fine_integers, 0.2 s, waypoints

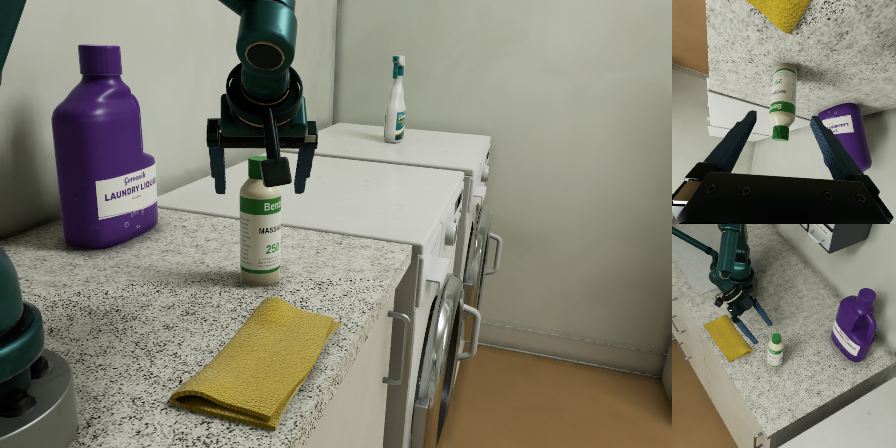R 295 163 148, 22 67 -71, -95 31 0, 80. Camera 66 -468 318, 44 84 -31, 89 -45 4
29493,16326,14808,-14384,19707,5916,7960

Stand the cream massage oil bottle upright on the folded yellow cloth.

30399,18103,12808,-14392,19688,5952,7960
